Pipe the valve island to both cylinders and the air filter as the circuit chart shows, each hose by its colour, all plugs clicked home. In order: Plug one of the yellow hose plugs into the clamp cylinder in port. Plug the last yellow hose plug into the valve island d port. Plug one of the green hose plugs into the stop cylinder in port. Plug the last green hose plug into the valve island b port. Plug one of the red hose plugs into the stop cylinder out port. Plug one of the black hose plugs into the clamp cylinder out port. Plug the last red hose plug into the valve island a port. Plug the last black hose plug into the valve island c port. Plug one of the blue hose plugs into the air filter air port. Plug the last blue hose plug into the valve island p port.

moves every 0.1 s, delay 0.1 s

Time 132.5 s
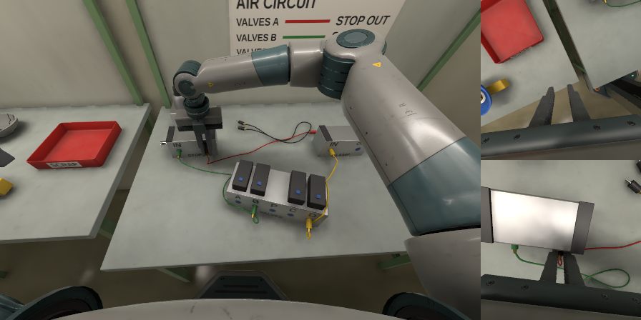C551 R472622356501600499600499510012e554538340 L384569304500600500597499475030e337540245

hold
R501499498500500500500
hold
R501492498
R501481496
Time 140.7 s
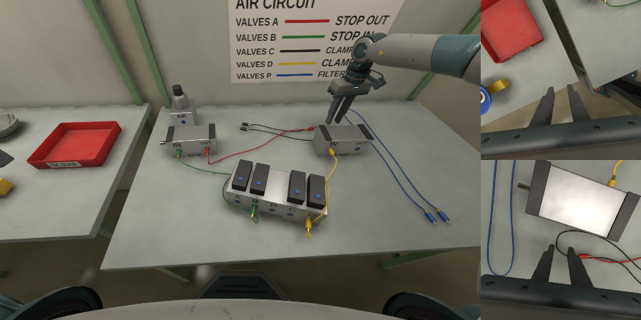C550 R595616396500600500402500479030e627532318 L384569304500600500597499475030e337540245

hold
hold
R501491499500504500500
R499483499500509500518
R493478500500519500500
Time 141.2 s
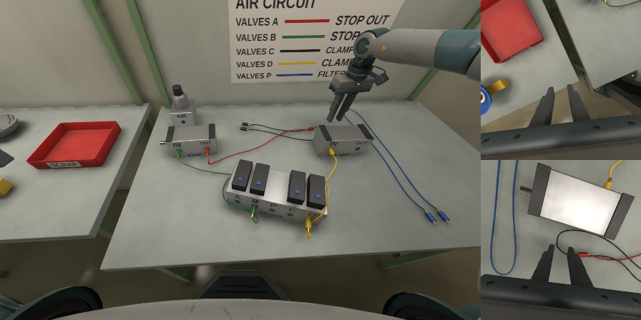C551 R595613396500600500401500484048e627531318 L384569304500600500597499475030e336540245

R483481501500528500500
R463487503500535500500e476486514
R444493506500537500500
R430498507500538499500
R425499508500538500500
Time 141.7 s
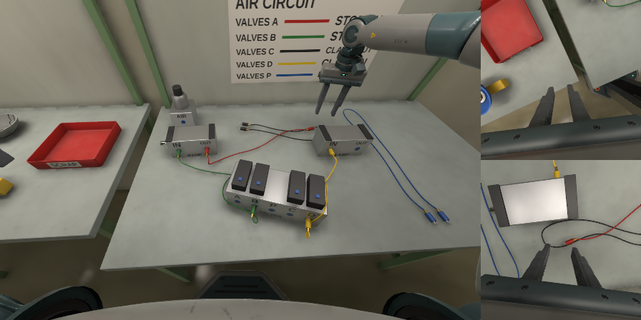C550 R581608397500600500404500527048e620526321 L384569304500600500597500475030e336540245

R424499508500539500500
R424499508500539500500
R424500507500539500500
R424500508501539500500
R424500508501539500500e433499518
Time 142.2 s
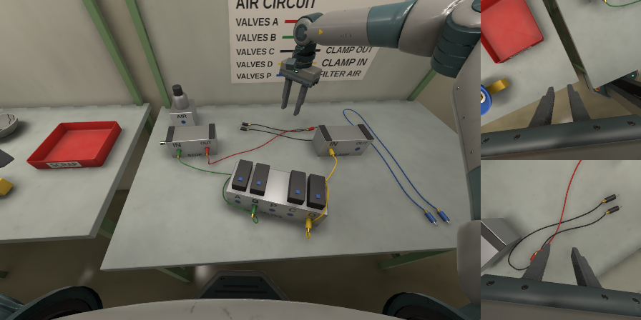C551 R544608401500600500440501580048e592523333 L384569304500600500597500475030e337540245

R424499508501539501500
R427500507501538501500
R432503506500537501500
R448511505500535500500
R465518503501531500500
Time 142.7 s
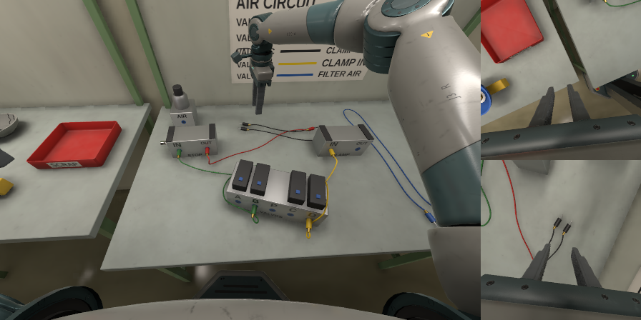C551 R513609405500600499493501600048e564525338 L384569304500600500597500475030e337540245

R482520501501524500500
R493517500501517501500
R499510499
R501505499500504500500
R501500499500501500500
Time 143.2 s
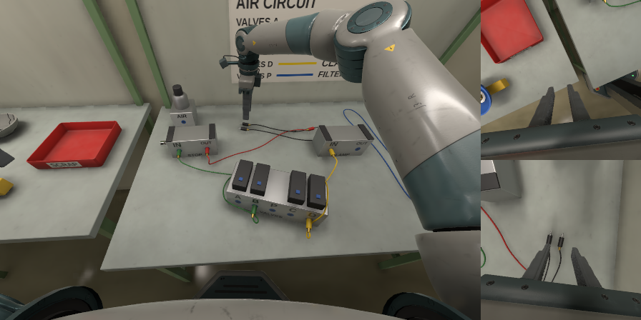C551 R508616405500600500517500598048e559529339 L384569304500600500597500475030e337540245

R500499499
hold
R501500499500500500473
R501507498500502500500
R501515498500504500500
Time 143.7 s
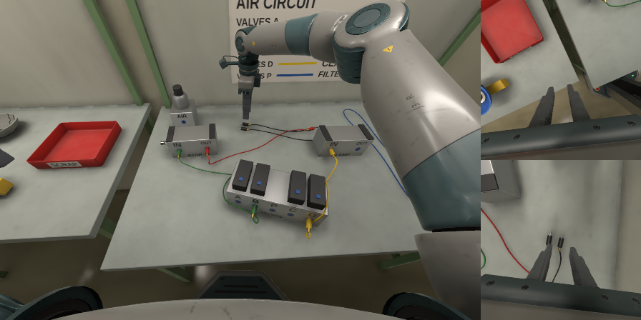C551 R508616405500600500518500598024e559529339 L384569304500600500597499475030e337540245

R501524498500505500500
R501528498501505500500
R501528498
R501523498
R502513499
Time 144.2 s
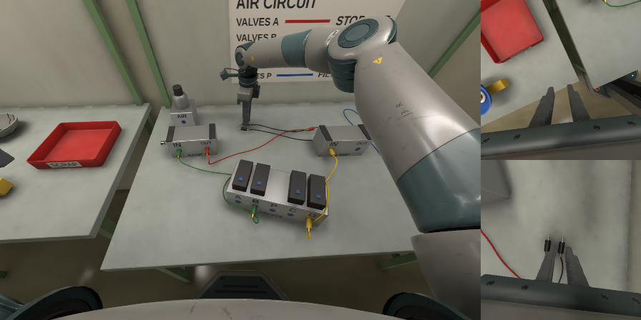C551 R508628405500600500524500597021e558536340 L384569304500600500597499475030e337540245

R501506499
hold
R501499499500500501479
hold
hold
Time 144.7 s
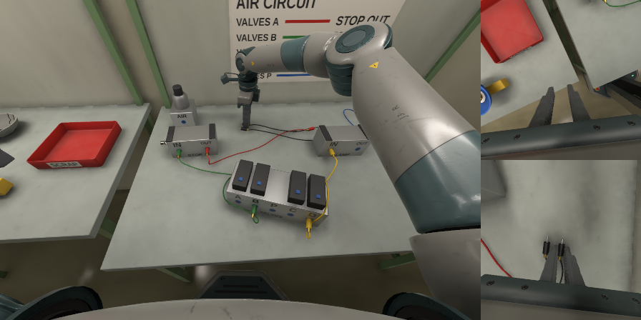C551 R508630405500600500524500597012e559537340 L384569304500600500597499475030e337540245

hold
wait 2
R501487499500499500500
R501475499500496500500
R501467499500485500500
R501467498500473500500
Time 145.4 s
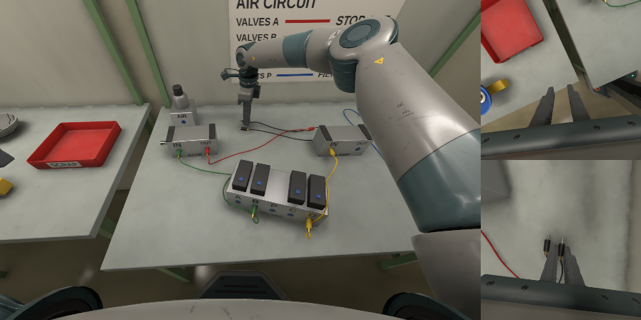C551 R508624405500600500518500598012e559533340 L384569304500600500597499475030e337540245

R502470497500463500500
R505473495500459500500
R510478489500458500500
R517482484500458500500
R523489476500457500500e534485495
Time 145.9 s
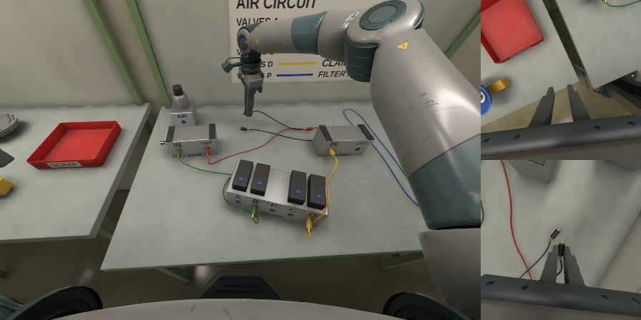C551 R510613403500600500465500594012e563529339 L384569304501600500597499475030e337540245

R529494470500457500500
R532497467499457500500
R534499465499458500500
R534499465499458500500
R534499465499458500500
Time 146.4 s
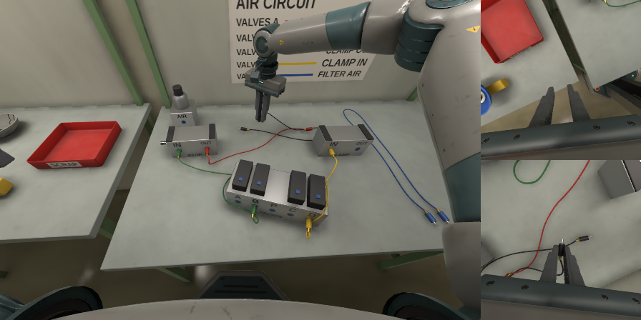C551 R524612389500600500412500548012e587522334 L384569304501600500597499475030e337540245

R534499465499457500500
R534499465499457500500
R534499465500457500500
R534499465500458500500e540500482
R534499465500458500500e539501481
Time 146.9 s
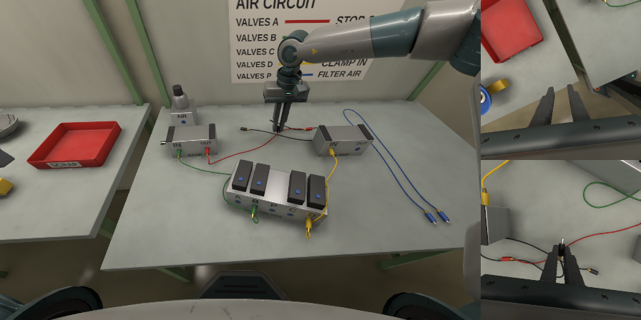C551 R537612376500600501400500491012e603521329 L384569304501600500597499475030e337540245

R534499465499458500500e538503480
R534500466499457500500e538505479
R534500465499457500500
R534499466499457500500
R534499466499458500500
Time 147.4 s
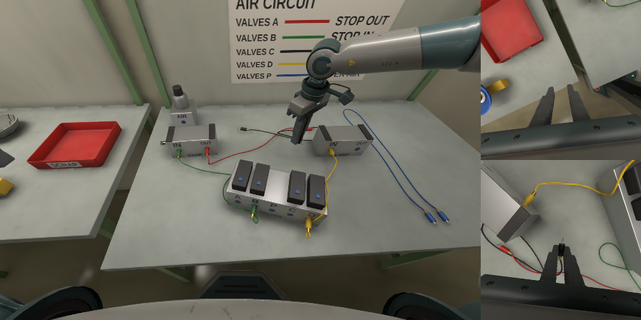C550 R553612359500600500431500427012e625523317 L384569304501600500597499475030e337540245

R536499469500458500500
R538499473500458500500e534507471
R541499478500457500500e533507469
R543499483499457499500
R545500488499457499500
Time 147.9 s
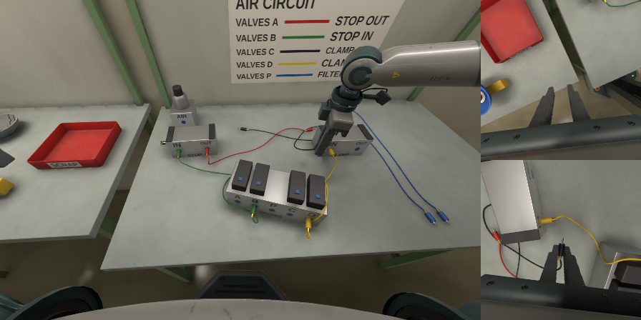C550 R570611349499600500489500401012e641526304 L384569304501600500597499475030e337540246

R546500491500457500500
R547500492500457500500
R547500492500457500500e524510468
R547499493500457499500
R547499494500457499500
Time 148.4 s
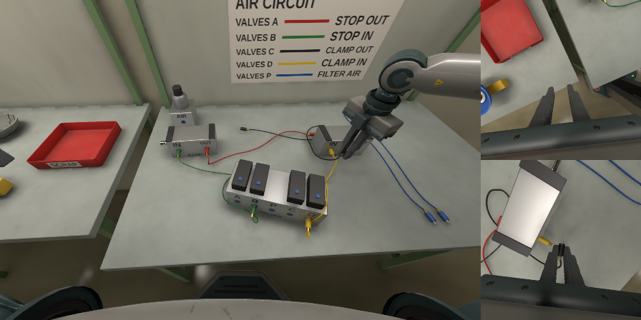C550 R590611346499600500552500414012e653532289 L384569304500600500597499475030e336540246

R544501495500457499500
R540504497500457500500
R533509501500457499500
R525513506500458499500e504506494
R515518511500460499500
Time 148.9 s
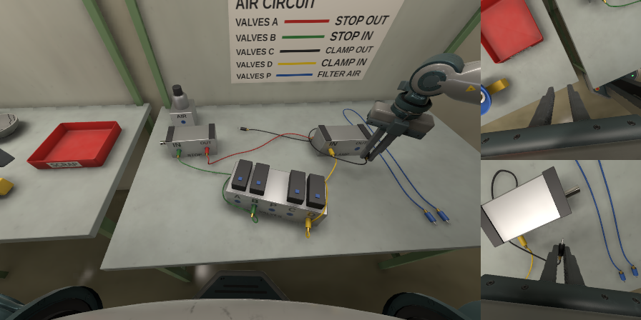C550 R606614346500600500593500463012e659537280 L384569304500600500597500475030e336540246

R507520514500463500500
R503518512500470500500
R501513509501478500500
R500506505501488500500
R500502502
